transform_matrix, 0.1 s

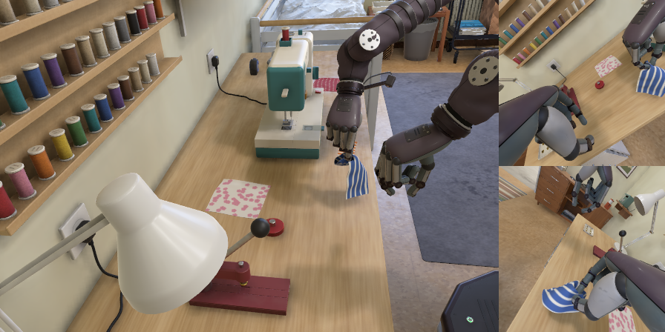R 632 -29 134, 0 -1 -100, 18 98 -1, 0, tips 15 35 139, 15 50 140, 7 37 65, -9 36 57, -23 35 52. L 544 203 203, 0 0 -100, -100 0 0, 8, tips 15 -24 139, 15 -60 141, 7 -35 80, -9 -32 70, -22 -32 62. Camera 677 841 674, 20 -81 -55, -98 -19 -8
right matrix: -0.984 0.176 0.003 0.632 0.176 0.984 -0.006 -0.029 -0.004 -0.005 -1.000 0.134; gripper: 0.000; thumb: 0.015 0.035 0.139; index: 0.015 0.050 0.140; middle: 0.007 0.037 0.065; ring: -0.009 0.036 0.057; little: -0.023 0.035 0.052
left matrix: -0.002 -1.000 0.000 0.544 -1.000 0.002 -0.001 0.203 0.001 0.000 -1.000 0.203; gripper: 0.008; thumb: 0.015 -0.024 0.139; index: 0.015 -0.060 0.141; middle: 0.007 -0.035 0.080; ring: -0.009 -0.032 0.070; little: -0.022 -0.032 0.062

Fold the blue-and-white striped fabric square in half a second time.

right matrix: -0.984 0.176 0.000 0.629 0.176 0.984 -0.006 -0.025 -0.001 -0.006 -1.000 0.124; thumb: 0.016 0.041 0.138; index: 0.016 0.044 0.137; middle: 0.007 0.037 0.066; ring: -0.009 0.036 0.058
left thumb: 0.014 -0.023 0.140; index: 0.015 -0.059 0.141
